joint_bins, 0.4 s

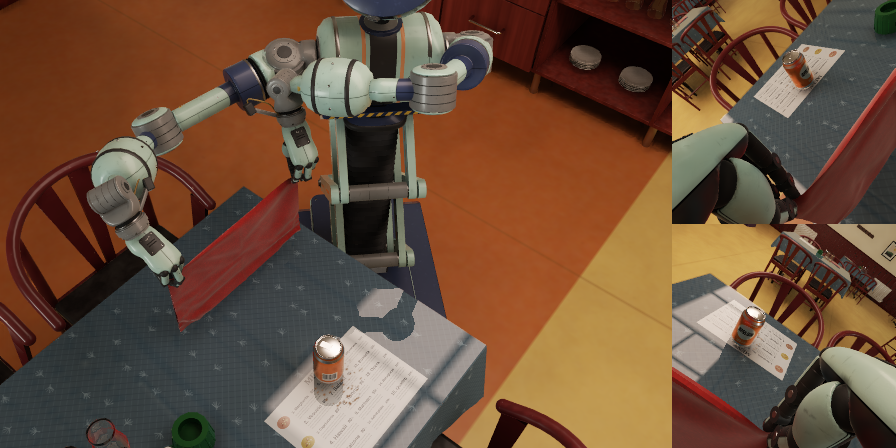R joints 73 63 -44 67 97 -88 -43, 579 -489 221, -1 1 -100, 71 71 0, 0, tips 16 38 126, 26 46 124, 8 49 126, -10 43 56. L joints 116 -23 -89 89 96 -100 135, 312 -224 220, -17 -8 -98, -89 -42 19, 0, tips 17 -45 122, 24 -56 126, 5 -49 123, -10 -43 55. Torso joints 293. Camera 1411 -251 1384, -63 7 -78, 10 99 1

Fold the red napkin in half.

143 116 116 119 109 112 131 0 128 128 128 128 128 128 128 128 128 128 128 128 123 135 129 131 131 131 129 0 128 128 128 128 128 128 128 129 128 128 128 128 128
